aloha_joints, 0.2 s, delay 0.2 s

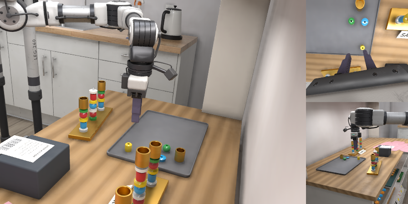R joints -49 94 91 98 86 89 103, 763 6 112, -1 1 -100, 47 -88 -1, 37. Torso joints 641. Base. Camera 1141 -587 436, -45 81 -37, 85 52 9
[-0.864, 1.642, 1.597, 1.712, 1.504, 1.545, 1.806, 0.34, 0.641, 0.000, 0.000, 0.000]

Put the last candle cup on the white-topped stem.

[-0.691, 1.585, 1.646, 1.311, 1.545, 1.504, 2.082, 0.34, 0.641, 0.000, 0.000, 0.000]
